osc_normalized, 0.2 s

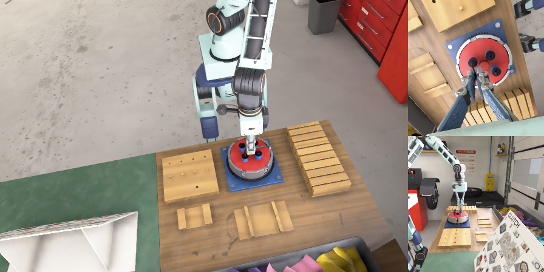R 484 -12 139, 0 0 -100, -99 13 0, 5. Base. Camera 1023 -134 903, -63 -2 -77, 13 98 -13

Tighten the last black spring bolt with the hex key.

[0.018, 0.002, -0.006, -0.001, -0.009, -0.271, 1.00, 0.000, 0.000, 0.000]
